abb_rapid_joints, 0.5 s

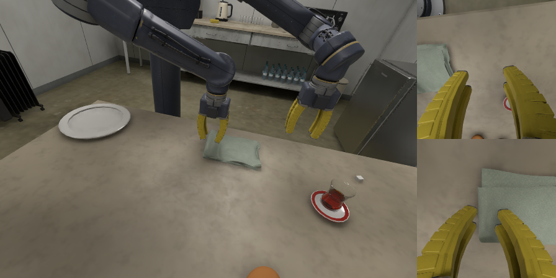R joints 80 -5 -117 84 -120 75 -81, 480 139 36, 0 0 -100, 43 90 0, 33. L joints 52 53 -57 93 104 -112 44, 585 408 119, 0 0 -100, 43 90 0, 57. Camera 1002 -21 453, -76 22 -62, 21 97 9
T_ROB_R: MoveAbsJ [79.6,-5.3,-116.8,84.2,-119.8,75.0,-81.5], vmax, fine, tool0;
T_ROB_R: g_MoveTo 32.8;
T_ROB_L: MoveAbsJ [51.9,52.5,-57.4,92.9,104.3,-111.6,44.4], vmax, fine, tool0;
T_ROB_L: g_MoveTo 56.8;

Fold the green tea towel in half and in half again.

T_ROB_R: g_MoveTo 31.9;
T_ROB_L: MoveAbsJ [49.8,52.7,-57.0,96.3,103.0,-111.3,32.2], vmax, fine, tool0;
T_ROB_L: g_MoveTo 51.0;
